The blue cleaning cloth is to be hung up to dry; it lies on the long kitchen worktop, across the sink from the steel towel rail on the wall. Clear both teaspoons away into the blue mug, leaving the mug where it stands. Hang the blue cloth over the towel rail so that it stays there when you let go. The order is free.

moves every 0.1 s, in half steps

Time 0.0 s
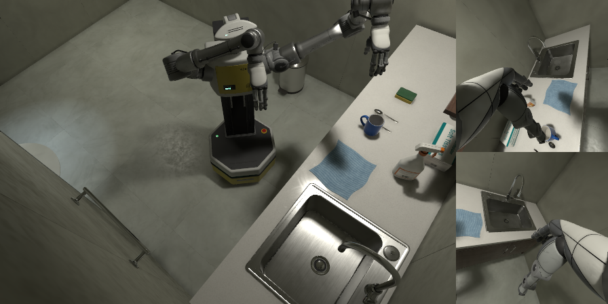C558 R519745464500600500506500400104t509490633i525612635m507613635r489613631e433718489 L631731487500600500494500600103t509510633i525388635m506387635r489387631e634746569

R498498503 L498498503
Li499500500m500502500
Li497500500m499521498r500511501
Li494500500m499547484r499545493
Li493500500m500557458r499563468
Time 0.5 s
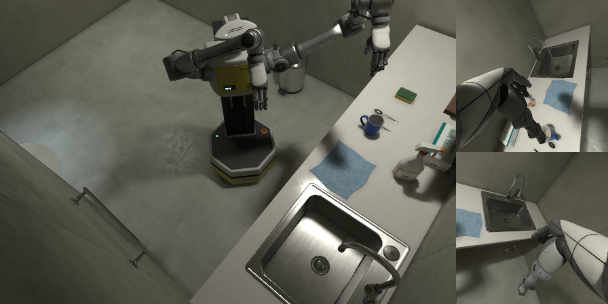C558 R519745464500600500506500400104t509490633i525612635m507613635r489613631e433718489 L631731487500600500494500600087t509510633i520388635m505426625r488420629e634746569

Lm501540455r500552443
Lm501516469r500522451
hold
Lm500501493r501500493
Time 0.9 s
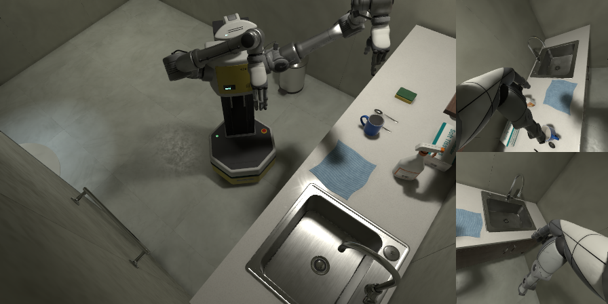C558 R519745464500600500506500400104t509490633i525612635m507613635r489613631e433718489 L631731487500600500494500600073t509510633i517389635m506453585r488456573e634746569

Lm500500495r501500498
hold
L500500503500496500500
L506506502502492504500
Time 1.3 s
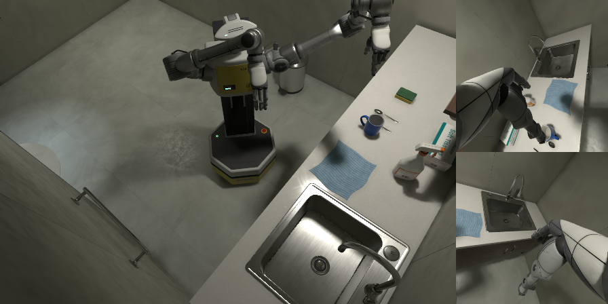C558 R519745464500600500506500400104t509490633i525612635m507613635r489613631e433718489 L631731487500600500492500600073t509510633i517389635m506453581r489456571e634746569

L514512501502488507500
L523518499504482508500
L528524498506476509500
L533530499508472513500e503506502
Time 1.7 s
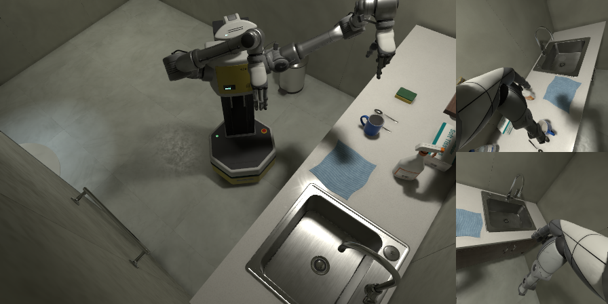C558 R519745464500600500506500400104t509490633i525612635m507613635r489613631e433718489 L636736487492600504478495597073t509510633i517389635m506453581r489456571e635748569

L537536497509468514500e505508504
L542540496508462516500e507512500
L548548495511458515500e508516496
L551556495513456517500e508518496
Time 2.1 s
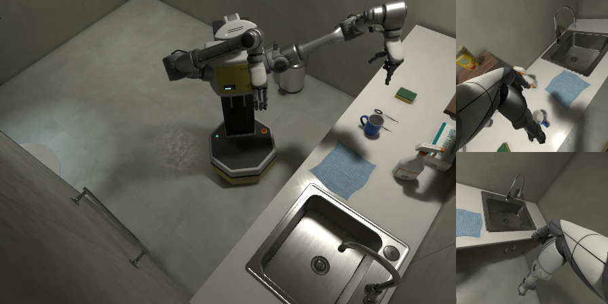C558 R519745464500600500506500400104t509490633i525612635m507613635r489613631e433718489 L646746485478597507454484587073t509510633i517389635m506453581r489456571e637751569

L552562493513452517500e509518494
L550566492513448517500
L550572492514446515500
L549576494516446512500e508518486
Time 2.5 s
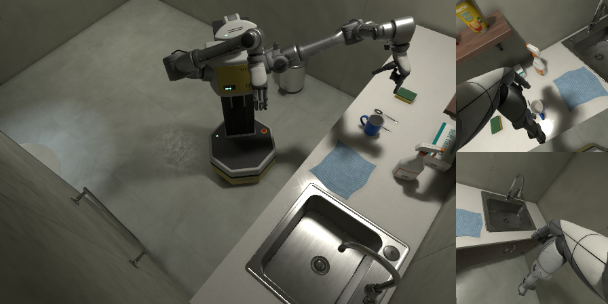C558 R519745464500600500506500400104t509490633i525612635m507613635r489613631e433718489 L657760483464593505428468562073t509510633i517389635m506453581r489456571e639756567

L548578493517446510500e507516483
L546578491519444509500e506518482
L541578491518444506500e507518473
L539578491519444501500e507520470
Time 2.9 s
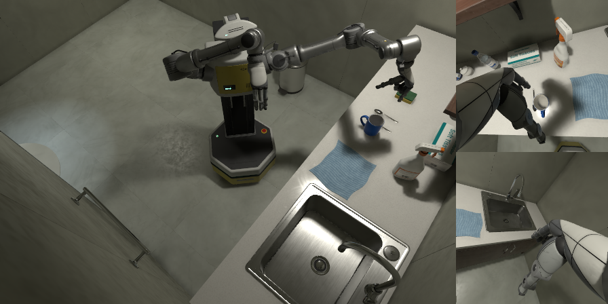C558 R519745464500600500506500400104t509490633i525612635m507613635r489613631e433718489 L666777480456590501413457524073t509510633i517389635m506453581r489456571e640759564

L535576493518446499500e507520470
L534570495519446494500e504516468
L531564495517448490500e503514465
L527556497517452487500e501512468
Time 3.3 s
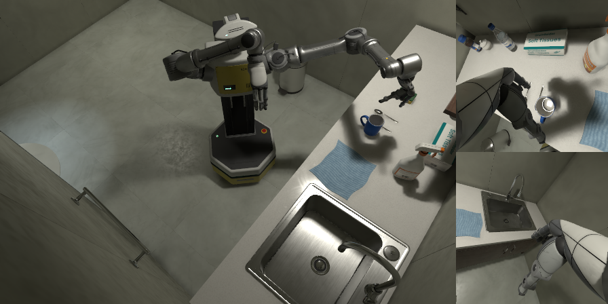C558 R519745464500600500506500400104t509490633i525612635m507613635r489613631e433718489 L674792479460591496410460484073t509510633i517389635m506453581r489456571e641762558

R496498502 L526552502516454485500e501510468
L525544503516456482500e498504469
L525536503513460479500e497500470
L522526504511462478500e496498472
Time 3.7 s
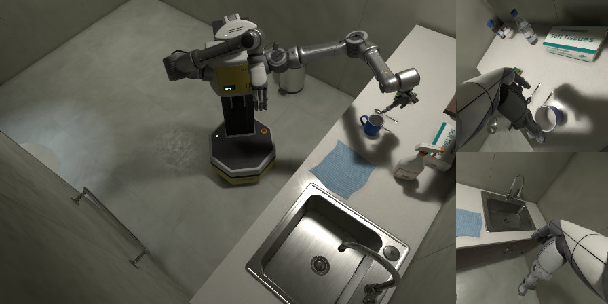C558 R519745464500600500506500400104t509490633i525612635m507613635r489613631e433718489 L680801479473596495415474453073t509510633i517389635m506453581r489456571e641762553

L521520508511466478500e496498472
L520514510511470478500e494496474
L517508510508474479500e496496475
L516504509507476480500e494496481
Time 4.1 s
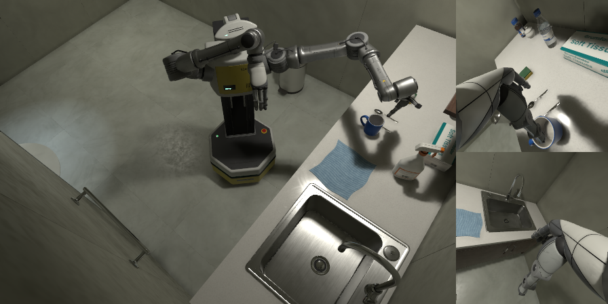C558 R519745464500600500506500400104t509490633i525612635m507613635r489613631e433718489 L686805480488599498425490435073t509510633i517389635m506453581r489456571e640761549

L513502509505480484500e496496482
L511500508503484485500e496496485
L507498508504488488500e495496486
L504496505501492491500
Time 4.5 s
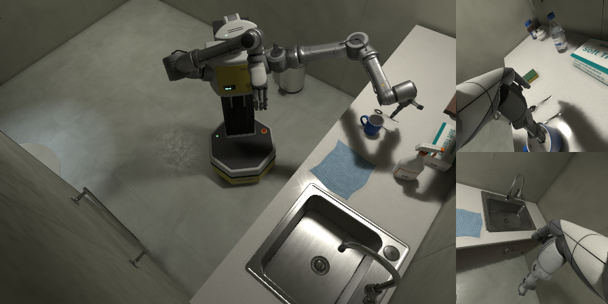C558 R519745464500600500506500400104t509490633i525612635m507613635r489613631e433718489 L689805482498600500432499427073t509510633i517389635m506453581r489456571e639760547

L502496504502496494500
hold
hold
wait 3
L494494505
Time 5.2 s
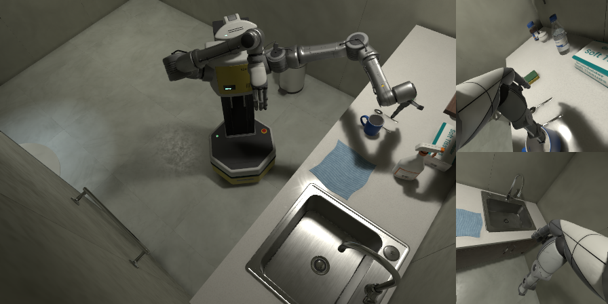C558 R519745464500600500506500400104t509490633i525612635m507613635r489613631e433718489 L689805482500600500433500426073t509510633i517389635m506453581r489456571e639760546

hold
hold
hold
L496508502t500497501i499501500
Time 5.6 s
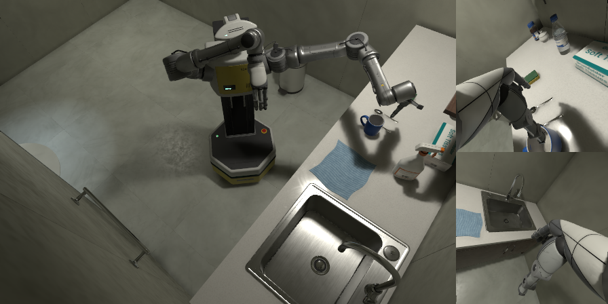C558 R519745464500600500506500400104t509490633i525612635m507613635r489613631e433718489 L689805482500600500433500426073t509510633i517389635m506453581r489456571e639760547

L496520502t501494501i500504501
L498530503t502491500i500507500
L499536502t502490500i500507499
L499538502t502490500i500507499
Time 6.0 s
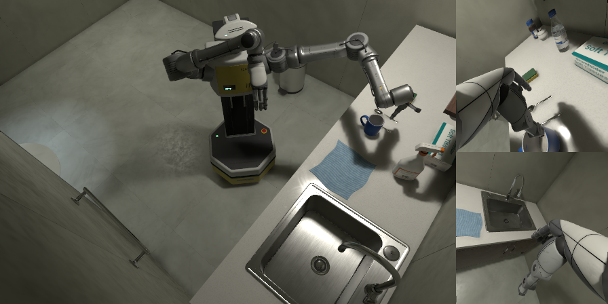C558 R519745464500600500506500400104t509490633i525612635m507613635r489613631e433718489 L689811482500600501433500426058t510500634i517399636m506453581r489456571e639761547

L497540500t502490498i500507499
L496540502t502490494i500508496
L498540503t503490491i500510493
L498540503t503491490i500510490
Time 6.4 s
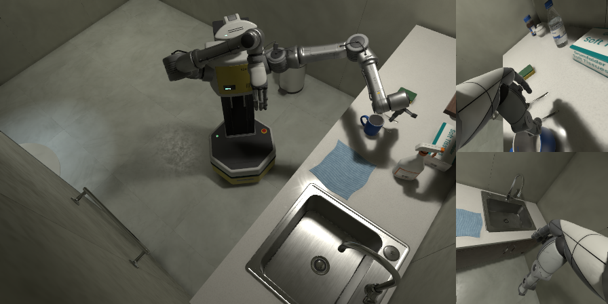C558 R519745464500600500506500400104t509490633i525612635m507613635r489613631e433718489 L689820482500600501433500426038t513486628i517410631m506453581r489456571e640763547

L498540503t502491494i500509492
L496538502498500499500t502491498i501509496
L497538500i501509499
L499540502t501496500i501505500
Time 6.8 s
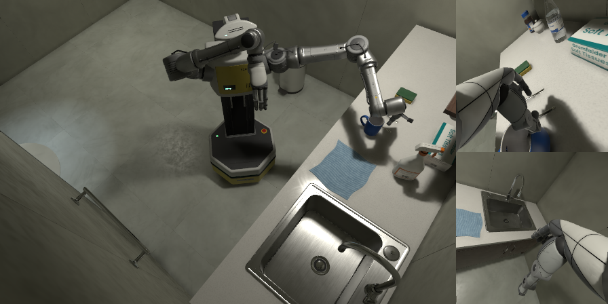C558 R519745464500600500506500400104t509490633i525612635m507613635r489613631e433718489 L689829482500600500433500426021t515476623i517423624m506453581r489456571e640765546

L498538503t500497500i500505500e499506487
L498532503t501497500e499504487
L497524500t499501499i500506499
L498512503t500494497i502511496m500500497r500500498
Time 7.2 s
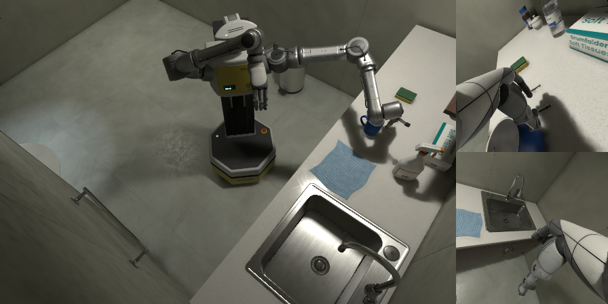C558 R519745464500600500506500400104t509490633i525612635m507613635r489613631e433718489 L689837482500600500433500426016t516473622i518428624m506453580r489456571e641766545

L498502503t500498500i500501500m501500500r500501500
Lt501492499i501504499m500500499r500500499
Lt500500501i499495502m500500502r500500501
hold
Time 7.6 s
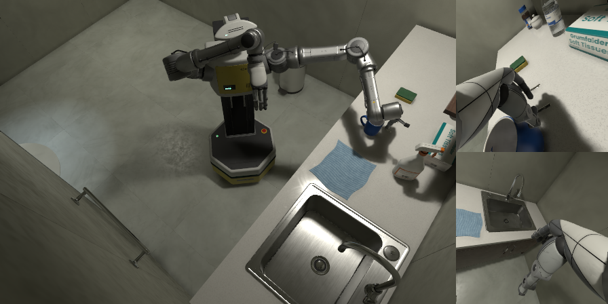C558 R519745464500600500506500400104t509490633i525612635m507613635r489613631e433718489 L689837482500600500433500426008t517467621i519432623m507453579r489457571e641766545

hold
R498498503
R498494503 L497498500
R498490503e504494498 Le498496489
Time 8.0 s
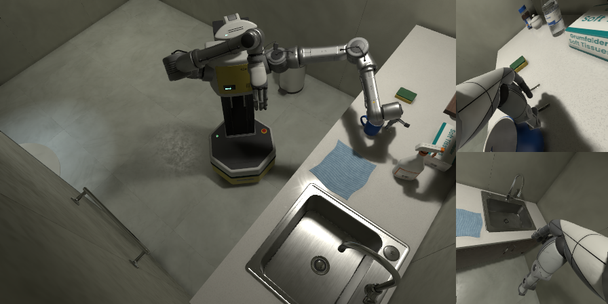C558 R519744464500600500506500400104t509490633i525612635m507613635r489613631e433717489 L689837482500600500433500426012t516470622i518429624m507453580r489457571e641766545

R498486503e504488498 Le498490489
R496482502e504484498 Le500486490
R496478502e504482498 Le500486490
R496472502e504476498 L498498503e499484487
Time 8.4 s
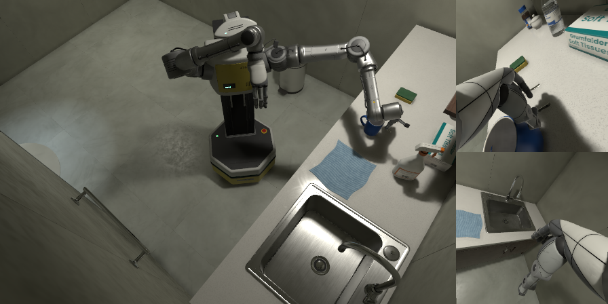C558 R519741464500600500506500400104t509490633i525612635m507613635r489613631e433714489 L689837482500600500433500426012t516470622i518429624m507453580r489457571e641763544

R498468503e505472496 Le499482487
R498466503e505468496 Le501478486
R498464503e504466498 Le499476484
R496460502e504464498 Le500476483
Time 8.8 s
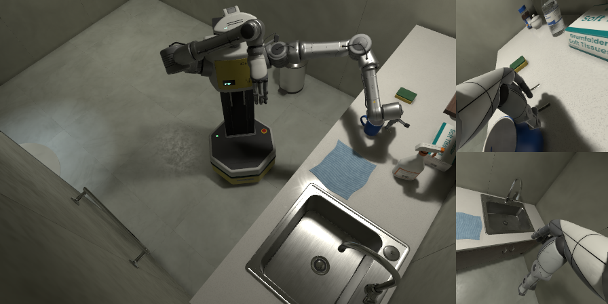C558 R519734464500600500506500400104t509490633i525612635m507613635r489613631e433707489 L689837482500600500433500426012t516470622i518429624m507453580r489457571e641758543

R496456502e504462498 Le500476483
R498456503e504460498 Le499474482
R498454503e506458499 Le499474482
R498452503e506458499 Le499476482
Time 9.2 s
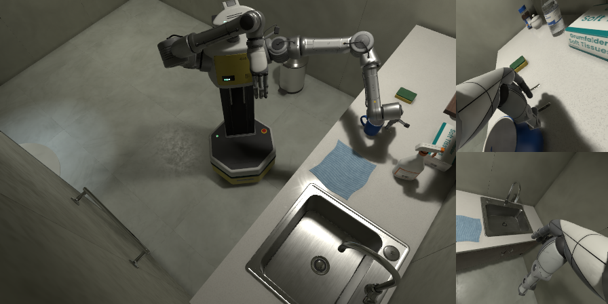C558 R519725464500600500506500400104t509490633i525612635m507613635r489613631e433698489 L689837482500600500433500426012t516470622i518429624m507453580r489457571e641752540

R498452503e506458499 Le500478480
R498452503e506458499 Le498478479
R496452502e506458499 Le498478479
R495452504e506460499 Le498480479
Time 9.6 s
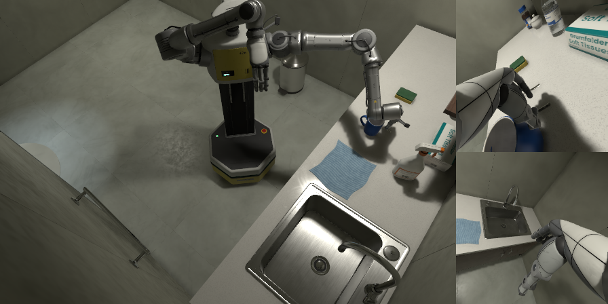C558 R519715464500600500506500400104t509490633i525612635m507613635r489613631e433689489 L689837482500600500433500426012t516470622i518429624m507453580r489457571e640746537

R495454504e506460499 Le497480480
R498456503e506460499 Le497482480
R498458503e507460498 Le497482480
R498460503e505462496 Le495482479
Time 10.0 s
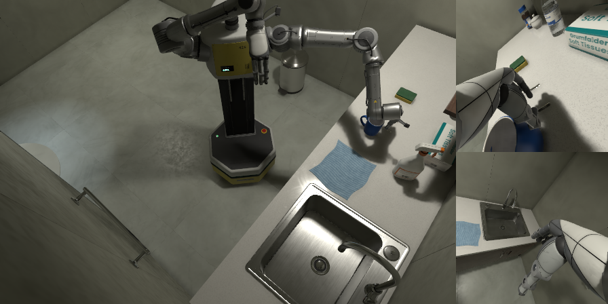C558 R519706464500600500506500400104t509490633i525612635m507613635r489613631e433680489 L689837482500600500433500426012t516470622i518429624m507453580r489457571e640742535

R498462503e504464495 Le495484479
R496466502e504464495 Le495484479
R496470502e504466495 Le496486482
R495474504e504474495 Le496492485
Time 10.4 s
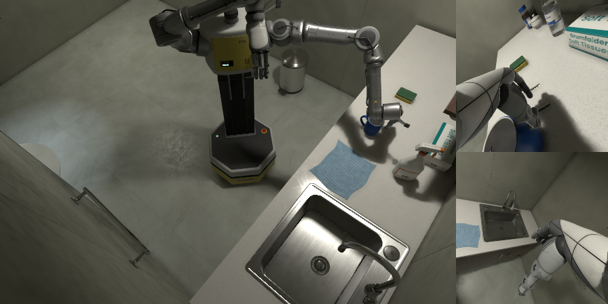C558 R519699464500600500506500400104t509490633i525612635m507613635r489613631e433672489 L689838482500600500433500426012t516470622i518429624m507453580r489457571e640737532

R496476505e505480496 L499494502e497494488
R498480503e507486498 Le497496488
R498486503e507490498
R496490502 L496496502
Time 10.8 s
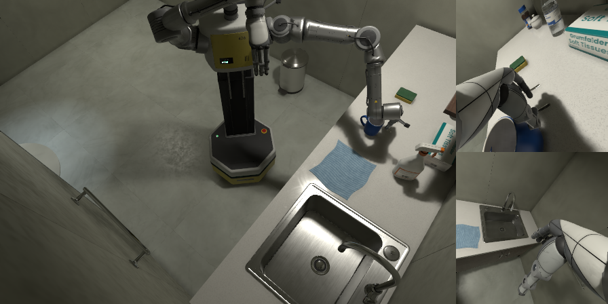C558 R519695464500600500506500400104t509490633i525612635m507613635r489613631e433668489 L689837482500600500433500426012t516470622i518429624m507453580r489457571e639736530

hold
hold
hold
hold
L500512503
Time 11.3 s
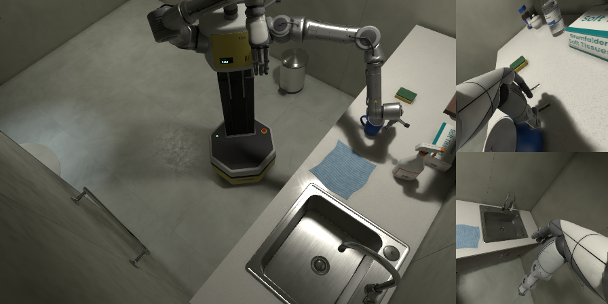C558 R519695464500600500506500400104t509490633i525612635m507613635r489613631e433668489 L689837482500600500433500426012t516470622i518429624m507453580r489457571e639736530

L502530504
L502544504
L502546501
L500536503
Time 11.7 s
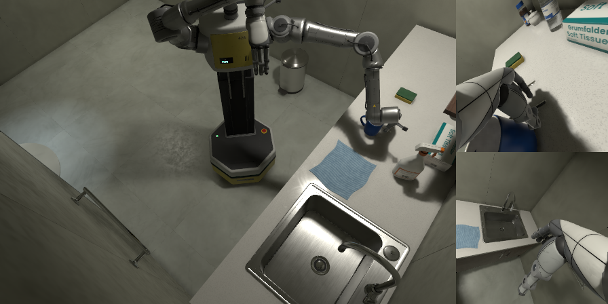C558 R519695464500600500506500400104t509490633i525612635m507613635r489613631e433668489 L690846482500600500433500426012t516470622i518429624m507453580r489457571e638741527

L498526503
L499518504
L498516503
L496514502
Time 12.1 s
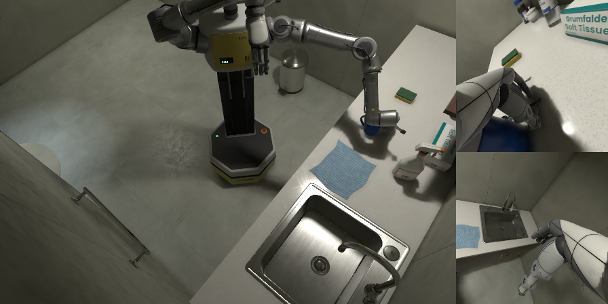C558 R519695464500600500506500400104t509490633i525612635m507613635r489613631e433668489 L690851482500600500433500426012t516470622i518429623m507453580r489457571e637745526

L496510502499498502500
L497510500
hold
R502500501 L496510499500502500500t500501501i499498502
